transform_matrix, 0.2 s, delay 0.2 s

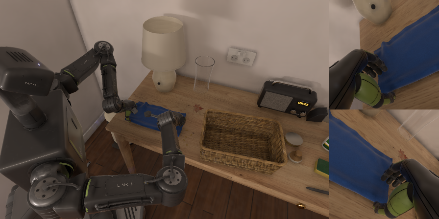R 511 66 49, 2 2 -100, 70 71 3, 48, tips 15 15 124, 21 78 125, 4 79 125, -13 78 122, -27 81 109. L 333 228 49, 2 3 -100, -65 -76 -4, 47, tips 15 -16 125, 21 -78 125, 4 -78 125, -13 -78 122, -27 -81 109. Camera 263 -506 863, 23 64 -73, 93 -36 -3
right matrix: -0.713 0.701 0.020 0.511 0.701 0.713 0.019 0.066 -0.001 0.028 -1.000 0.049; gripper: 0.048; thumb: 0.015 0.015 0.124; index: 0.021 0.078 0.125; middle: 0.004 0.079 0.125; ring: -0.013 0.078 0.122; little: -0.027 0.081 0.109
left matrix: 0.763 -0.646 0.024 0.333 -0.646 -0.763 0.028 0.228 0.000 -0.037 -0.999 0.049; gripper: 0.047; thumb: 0.015 -0.016 0.125; index: 0.021 -0.078 0.125; middle: 0.004 -0.078 0.125; ring: -0.013 -0.078 0.122; little: -0.027 -0.081 0.109

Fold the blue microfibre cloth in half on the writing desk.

right matrix: -0.723 0.690 0.019 0.514 0.690 0.723 0.018 0.067 -0.002 0.026 -1.000 0.039; gripper: 0.052; thumb: 0.015 0.013 0.124; index: 0.021 0.080 0.125; middle: 0.004 0.081 0.125; ring: -0.013 0.080 0.122; little: -0.027 0.083 0.109
left matrix: 0.761 -0.648 0.022 0.336 -0.648 -0.761 0.028 0.232 -0.001 -0.036 -0.999 0.038; gripper: 0.052; thumb: 0.015 -0.013 0.125; index: 0.021 -0.080 0.125; middle: 0.004 -0.080 0.125; ring: -0.013 -0.080 0.122; little: -0.027 -0.083 0.109
